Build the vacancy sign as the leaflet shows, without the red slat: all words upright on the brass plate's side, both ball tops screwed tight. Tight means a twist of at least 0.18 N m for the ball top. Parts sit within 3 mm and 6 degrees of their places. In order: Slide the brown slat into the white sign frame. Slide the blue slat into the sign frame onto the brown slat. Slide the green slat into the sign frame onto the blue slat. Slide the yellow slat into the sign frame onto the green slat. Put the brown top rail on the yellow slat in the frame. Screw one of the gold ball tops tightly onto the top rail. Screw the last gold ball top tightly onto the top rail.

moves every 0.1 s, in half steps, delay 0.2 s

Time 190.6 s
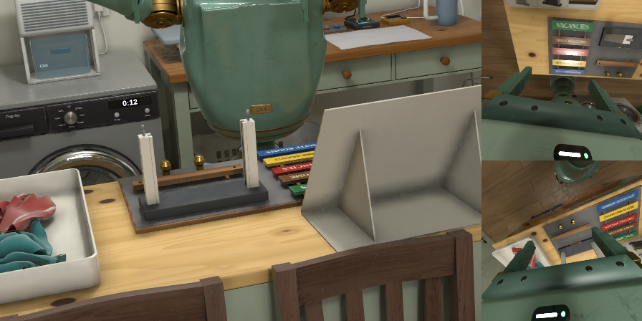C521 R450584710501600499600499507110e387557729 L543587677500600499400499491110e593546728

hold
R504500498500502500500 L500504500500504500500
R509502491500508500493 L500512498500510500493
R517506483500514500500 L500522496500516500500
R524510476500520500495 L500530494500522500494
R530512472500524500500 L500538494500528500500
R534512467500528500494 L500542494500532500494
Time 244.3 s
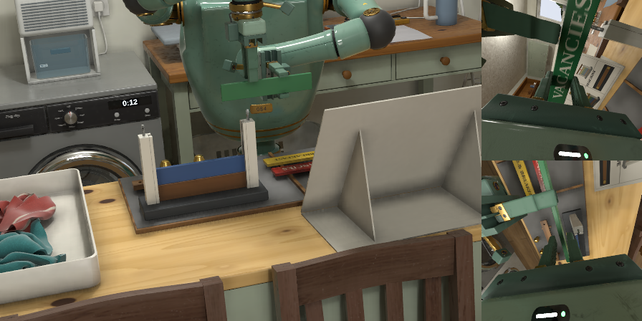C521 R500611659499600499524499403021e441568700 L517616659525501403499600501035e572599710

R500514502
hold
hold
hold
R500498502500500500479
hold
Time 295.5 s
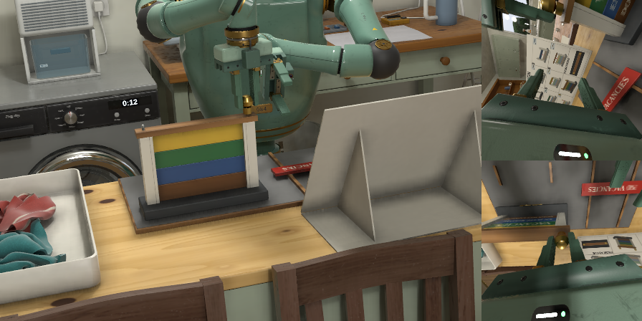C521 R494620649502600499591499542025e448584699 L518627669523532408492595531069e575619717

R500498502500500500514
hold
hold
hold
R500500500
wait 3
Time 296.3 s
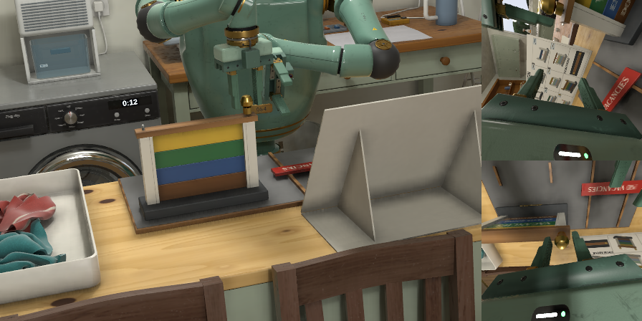C521 R494620649502600499591499541039e448584699 L518627669523532408492595531069e575619717

R500498502500478500500
R500498502500430500500
R498498500500394500500
R500498500500382500500
R500500502500382500500
R500498502500382500500
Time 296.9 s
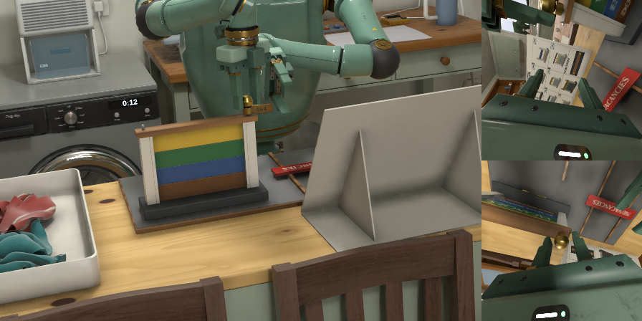C521 R493620648502600500563499577039e447582699 L518627669523532408492595531069e575619717

R498498500500380500500
R498498500500380500500
R500500500500382500500
R500498502500382500500
R500498502500380500500
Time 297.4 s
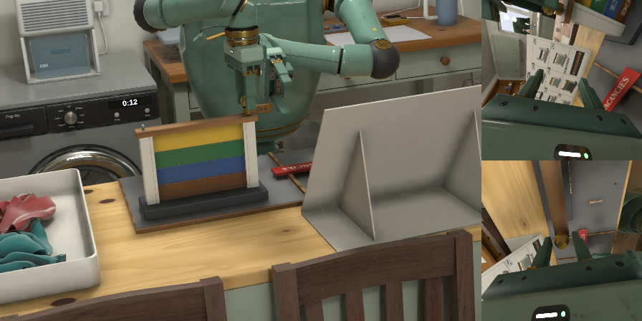C521 R493620645500600502458499591039e446578699 L518627669523532408492595531069e575619717

R500498500500380500500
R500498502500382498500
R500500502500382498500
R500498500500404500500
R500498502500450500500
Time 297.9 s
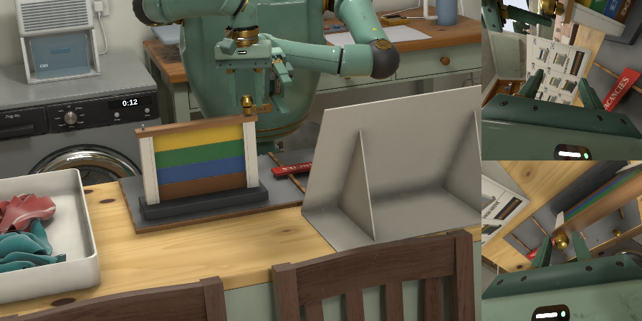C521 R496620644499600502400499502039e446574699 L518627669523532408492595531069e575619717

hold
R500500500
hold
hold
hold
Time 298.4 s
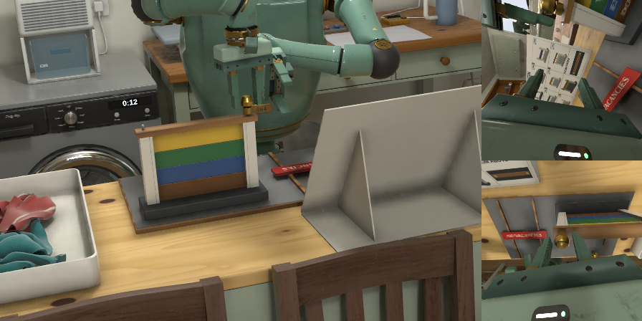C521 R497620645499600501409499458039e446573700 L518627669523532408492595531069e575619717

R500498502500500500496
hold
R500498502500500500496
hold
R500500500500500500496
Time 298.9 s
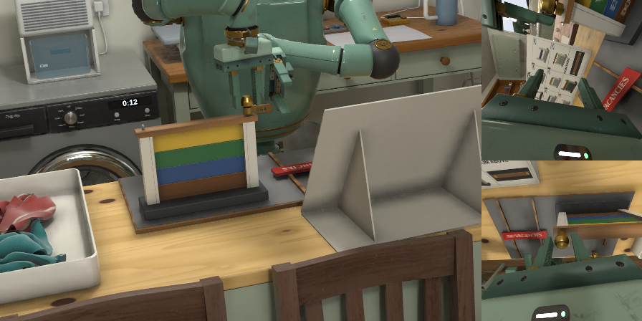C521 R497620645499600501409499458035e446573700 L518627669523532408492595531069e575619717

hold
R500500502500500500496
hold
R500498502500500500496
hold
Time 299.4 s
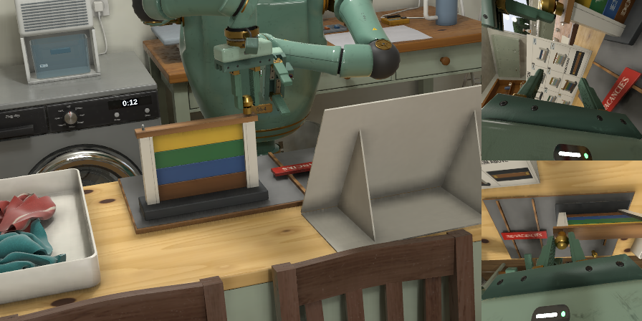C521 R497620645499600501409499458026e446573700 L518627669523532408492595531069e575619717

R500498502500500500496
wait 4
R500498502500516500500
R500498502500546500500
R500498502500570500500
R500498502500578500500
R500498502500578500500
R500498502500580500500
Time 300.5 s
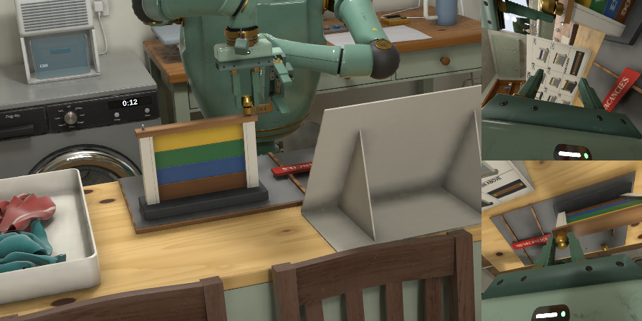C521 R496620644499600502401499487025e446573700 L518627669523532408492595531069e575619717

R500498502500580500500
R500498502500578500500
R500498502500578500500
R500498502500580500500
R500498502500580500500
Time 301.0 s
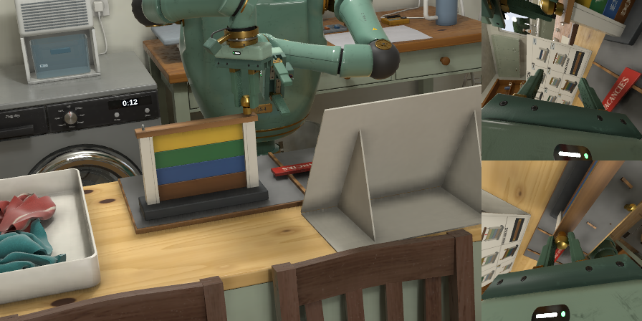C521 R494621644500600502419499558025e446575699 L518627669523532408492595531069e575619717

R500498502500578500500
R500498502500578500500
R500498502500580500500
R500498502500580500500
R500498502500580500500
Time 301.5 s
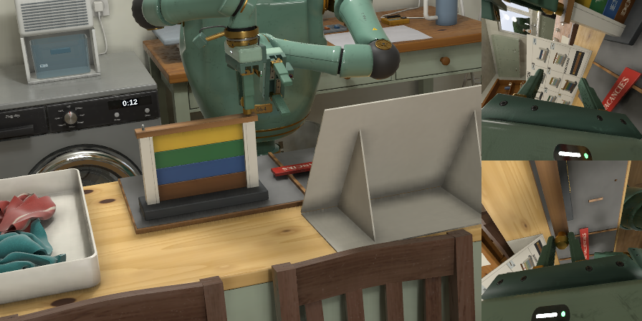C521 R493621646501600501480499598025e446576699 L518627669523532408492595531069e575619717

R500498502500578500500
R500498502500578500500
R500498502500580500500
R500498502500580500500
R500498502500578500500
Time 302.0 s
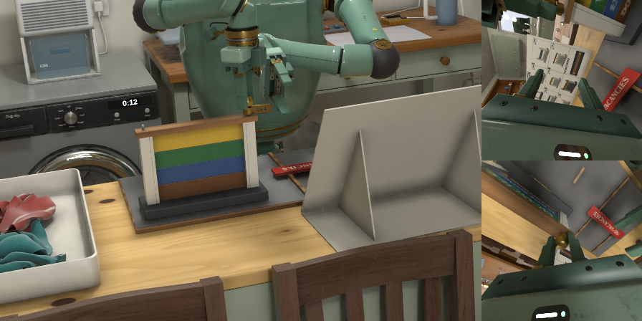C521 R493621647502600500545499589025e446578699 L518627669523532408492595531069e575619717

R500498502500564498500
R500498502500534498500
hold
hold
R500498502500500500515
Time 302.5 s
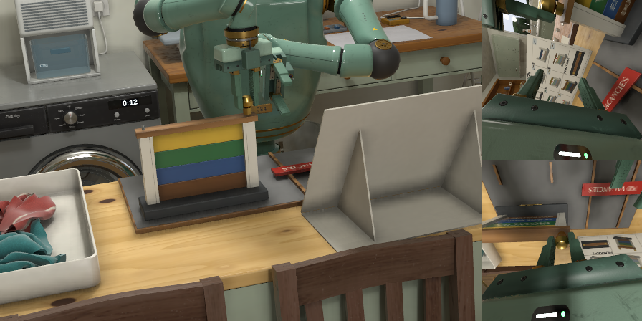C521 R493621649502600499591499542025e446580699 L518627669523532408492595531069e575619717

hold
hold
hold
R500500500500478500500
R500500500500430500500
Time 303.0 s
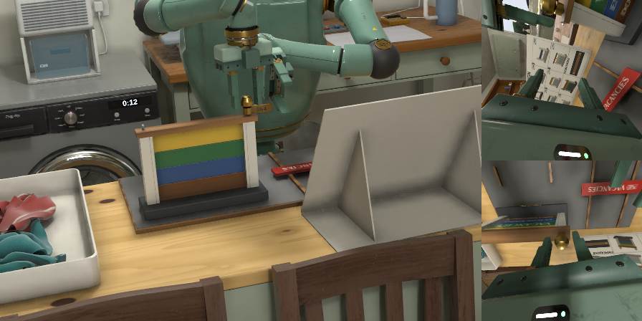C521 R494620649501600499591499541040e446580699 L518627669523532408492595531069e575619717

R500498500500394500500
R500498502500382500500
R500498502500382500500
R500498500500382500500
R500498500500380500500
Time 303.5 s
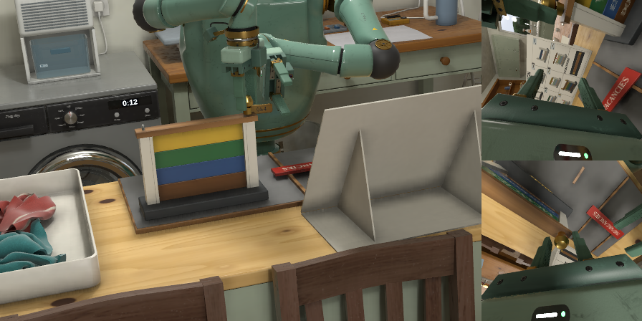C521 R493621647502600501535499594040e446578699 L518627669523532408492595531069e575619717

R500500502500380500500
R500498502500380500500
R500498500500380500500
R500498500500382500500
R500498502500382498500
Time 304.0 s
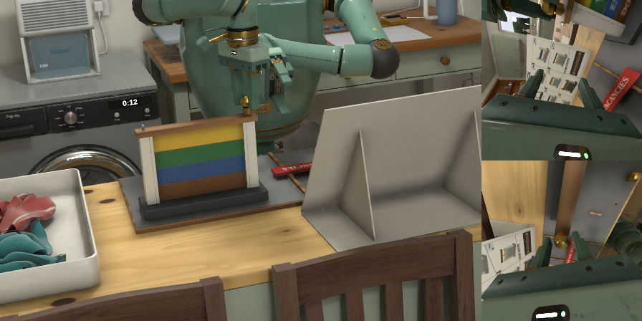C521 R494621645500600502430499572040e446574699 L518627669523532408492595531069e575619717

R500500502500382498500
R500498500500380500500
R500498502500402500500
R500498502500450500500
hold
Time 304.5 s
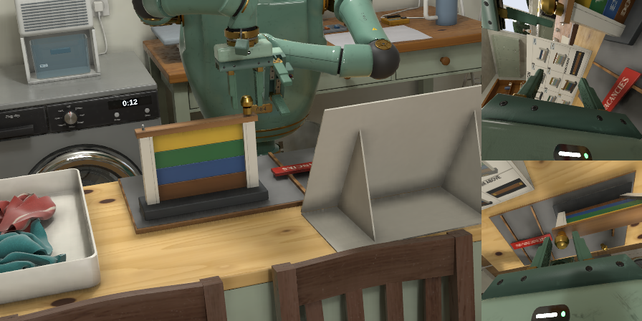C521 R497621645498600501405499470040e446571700 L518627669523532408492595531069e575619717

hold
R500500500
hold
hold
hold
R500498502500500500496
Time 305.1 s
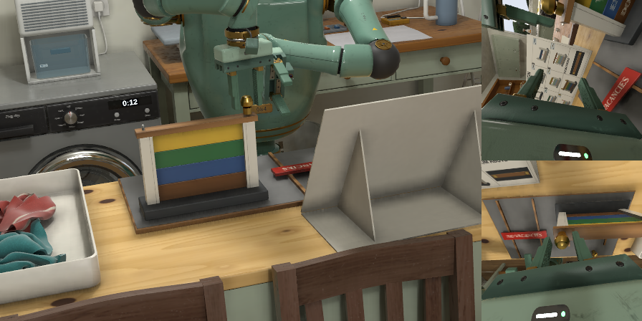C521 R497621645498600501409499459040e447571700 L518627669523532408492595531069e575619717

hold
R500498500500500500496
hold
R498500502500500500496
hold
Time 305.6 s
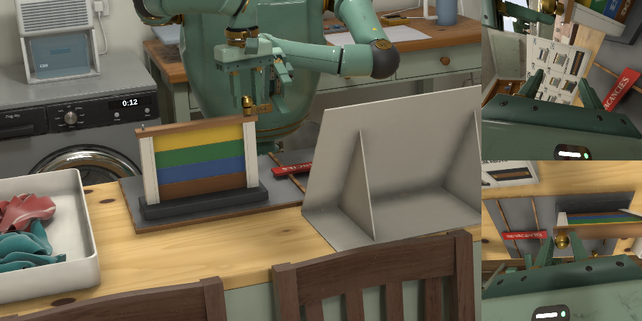C521 R497620645498600502409499459032e447571700 L518627669523532408492595531069e575619717

R500498500498500500496
hold
R500498500500500500496
hold
R500498500500500500496
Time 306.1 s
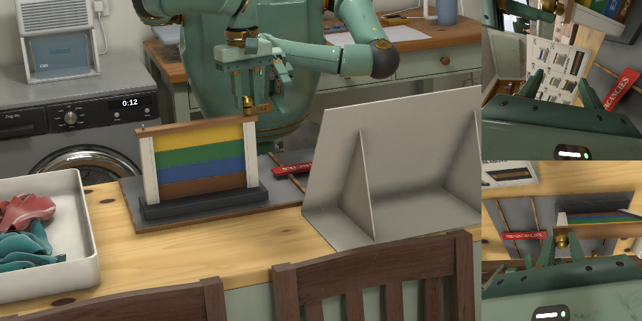C521 R497621645498600501409499459026e446571700 L518627669523532408492595531069e575619717

hold
R500498502
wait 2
R500498502500516500500
R500498502500546500500
R500498502500570500500
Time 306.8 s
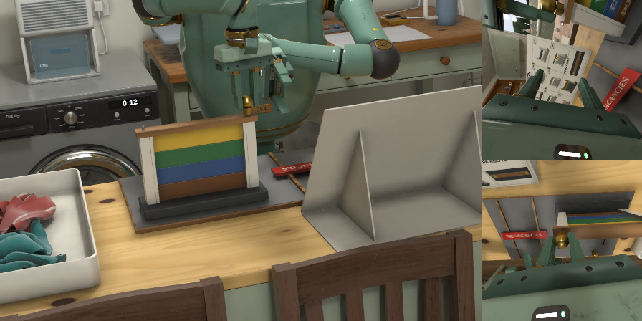C521 R497621645498600501409499459025e446571700 L518627669523532408492595531069e575619717

R500498502500578500500
R500498502500580500500
R500498502500580500500
R500498502500578500500
R500498502500578500500
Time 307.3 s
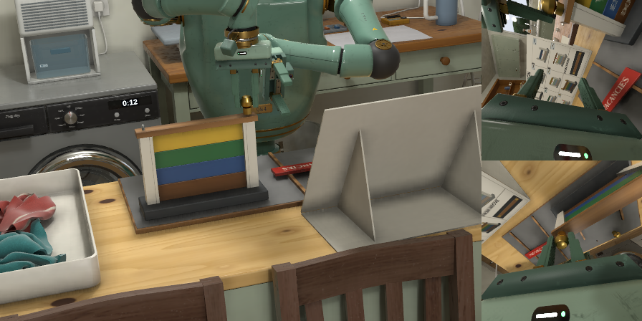C521 R495621644499600502402499518025e446572700 L518627669523532408492595531069e575619717

R500498502500580500500
R500498502500580500500
R500498502500578500500
R500498502500578500500
R500498502500580500500
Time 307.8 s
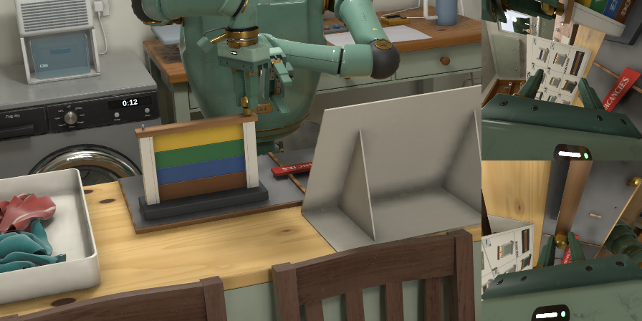C521 R494621645501600502440499580025e446573700 L518627669523532408492595531069e575619717

R500498502500580500500
R500498502500578500500
R500498502500578500500
R500498502500580500500
R500498502500580500500
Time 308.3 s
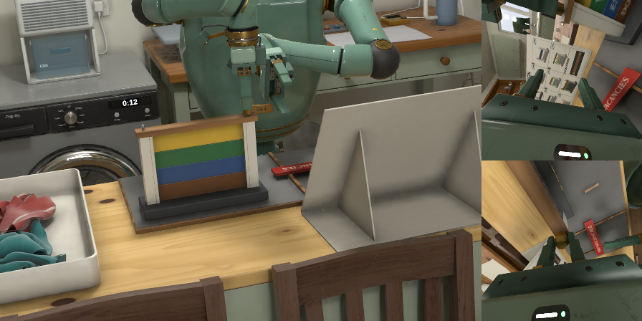C521 R493621646502600501510499599025e446575699 L518627669523532408492595531069e575619717

R500498502500580500500
R500498502500578500500
R500498502500578500500
R500498502500564500500
R500498502500534500500
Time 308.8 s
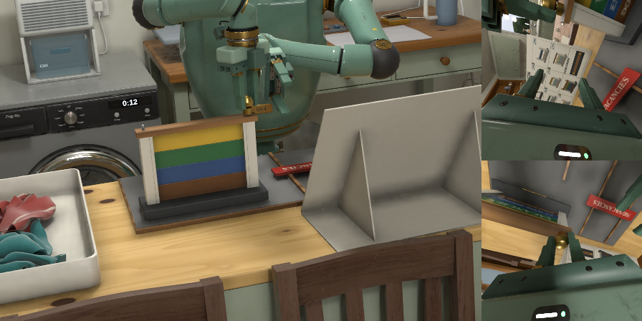C521 R493621648502600500575499566025e446576699 L518627669523532408492595531069e575619717

hold
hold
R500498502500500500514
hold
hold
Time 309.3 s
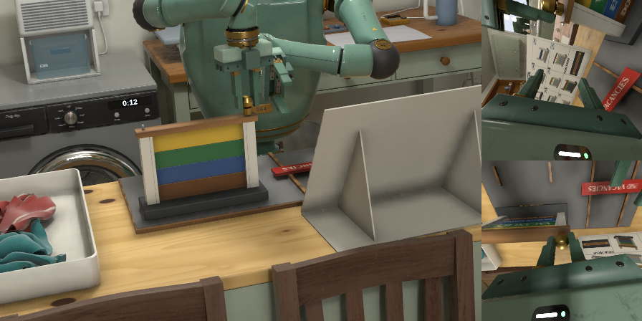C521 R494621649502600499591499541025e446577699 L518627669523532408492595531069e575619717

hold
hold
R500500500500478500500
R500500500500430500500
R500498502500394500500
R498498502500382500500
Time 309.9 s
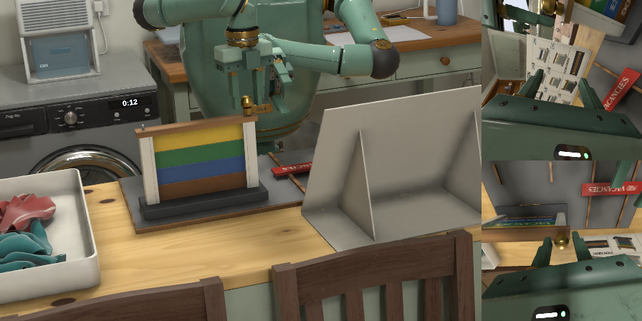C521 R494621649502600499589499547039e446577699 L518627669523532408492595531069e575619717

R498498500500382500500
R500498500500382500500
R500498502500380500500
R500498502500380500500
R500498502500382500500
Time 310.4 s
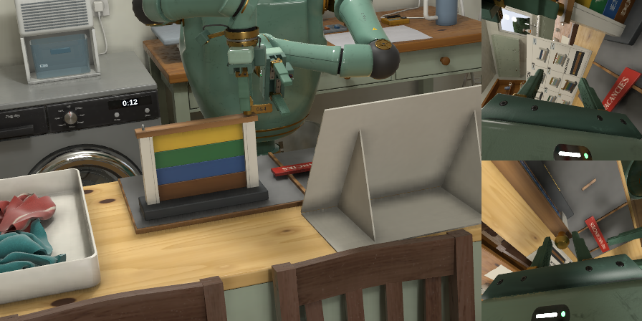C521 R493621646501600501503499600039e446574700 L518627669523532408492595531069e575619717

R500500500500380500500
R498500500500380500500
R500498502500382498500
R500498502500382498500
R500498500500380500500
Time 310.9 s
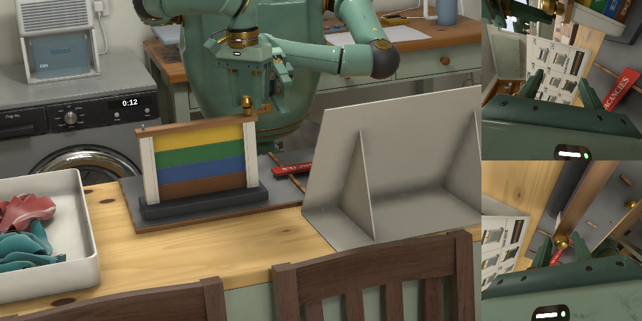C521 R495621644499600502411498545039e446571700 L518627669523532408492595531069e575619717

R500498500500402500500
R500498502500450500500
hold
hold
hold
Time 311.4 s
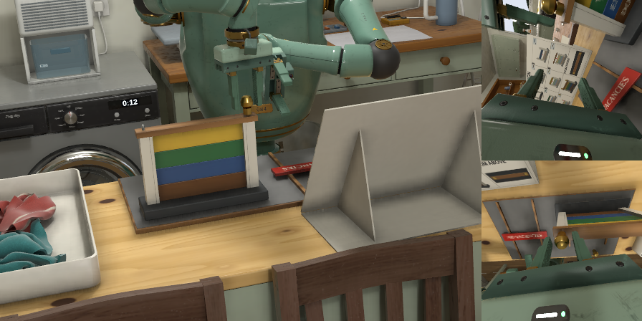C521 R497621645498600501409499459039e447569700 L518627669523532408492595531069e575619717

hold
R500500502500500500496
hold
R500498500500500500496
R500498500
R500498502500500500496
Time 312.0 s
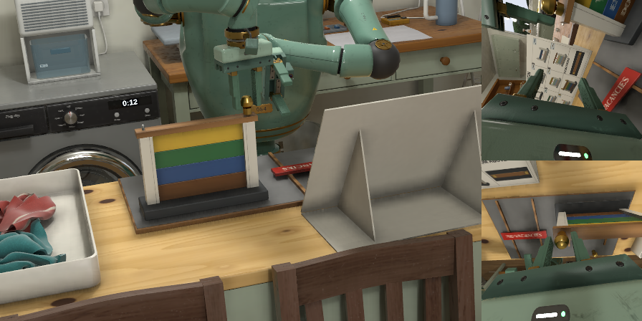C521 R497621645498600501409499459035e447569700 L518627669523532408492595531069e575619717

hold
R500498502500500500496
hold
R500500500500500500496
hold
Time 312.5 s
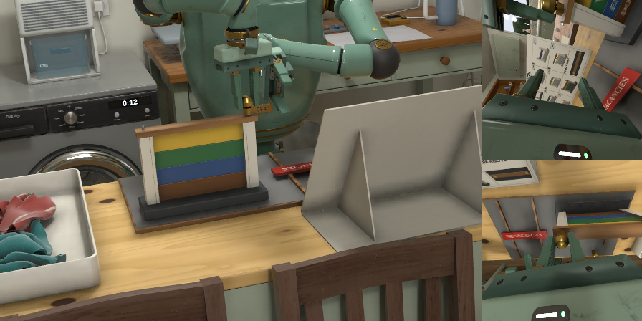C521 R497621645498600501409499459026e447569700 L518627669523532408492595531069e575619717

R500500500498500500496
hold
hold
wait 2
R500500502500516500500
R500500502500548500500
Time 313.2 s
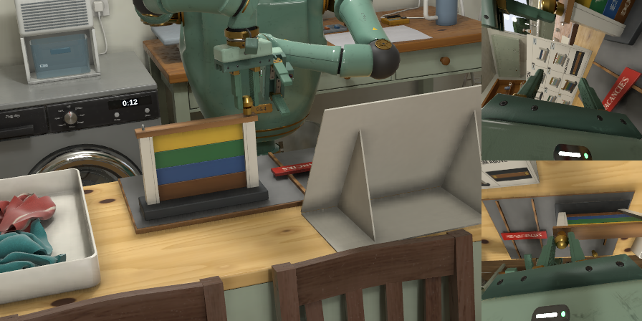C521 R497621645498600501409499459025e446569700 L518627669523532408492595531069e575619717

R500500502500570500500
R500500500500578500500
R500500500500578500500
R500498500500578500500
R500498500500580500500
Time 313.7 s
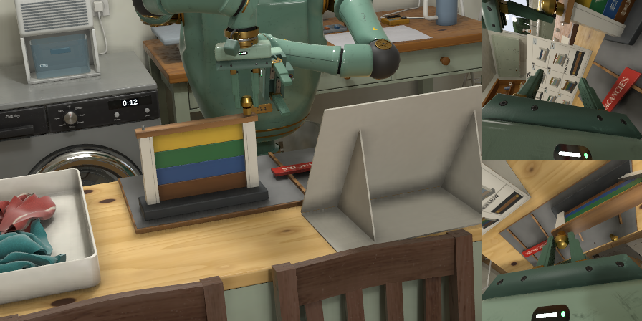C521 R496621644499600502401499511025e446570700 L518627669523532408492595531069e575619717

R500498500500580500500
R500498502500580500500
R500498502500580500500
R500498502500578500500
R500498502500578500500
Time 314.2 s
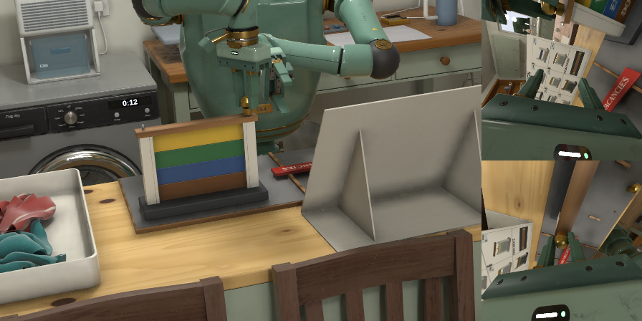C521 R494621645500600502435499576025e446571700 L518627669523532408492595531069e575619717

R500498502500580500500
R500498502500580500500
R500498502500578500500
R500498502500578500500
R500498502500580500500
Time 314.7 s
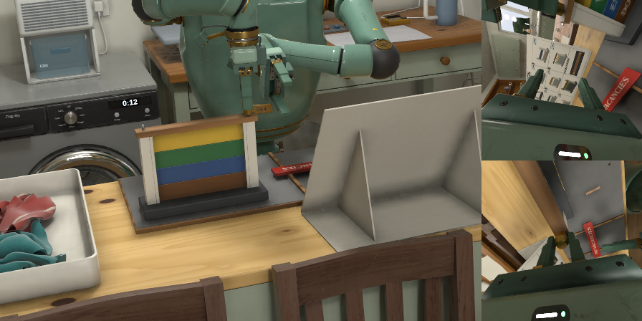C521 R493621646502600501503499600025e446572700 L518627669523532408492595531069e575619717

R500498502500580500500
R500498502500578500500
R500498502500578500500
R500498502500580500500
R500498502500564500500
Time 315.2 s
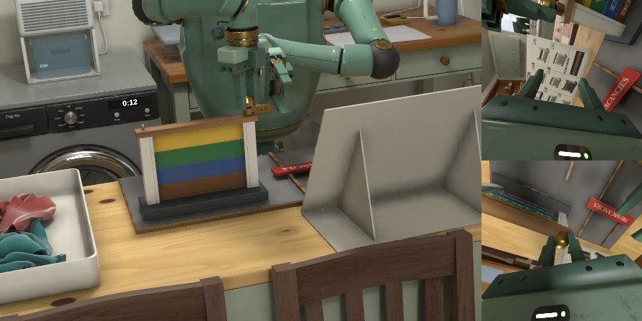C521 R493621648502600500570499571025e446574699 L518627669523532408492595531069e575619717

R500498502500532500500
R500498502500510500500
hold
hold
R500498502500500500514
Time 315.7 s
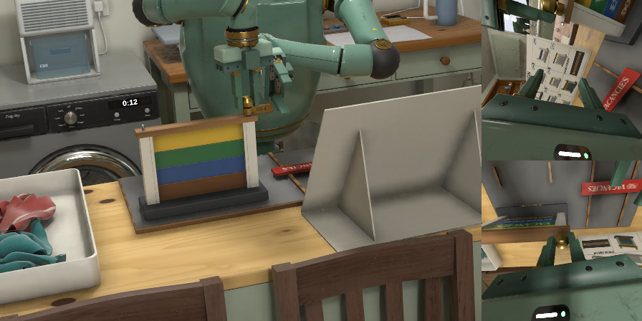C521 R494621649501600499591499540025e446575699 L518627669523532408492595531069e575619717

hold
hold
hold
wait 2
R500500500500478500500
R500500500500430500500
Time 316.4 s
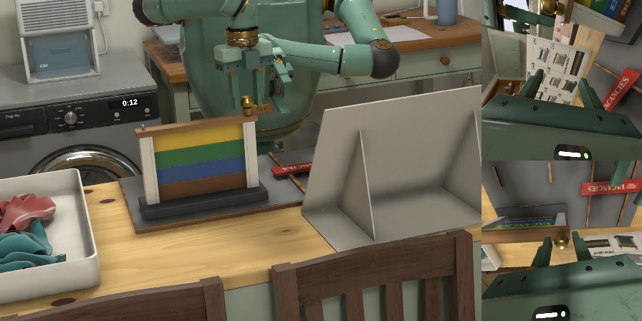C521 R494621649501600499591499540039e446575699 L518627669523532408492595531069e575619717

R500498502500394500500
R498498502500382500500
R498498502500382500500
R500498500500382500500
R500498500500380500500
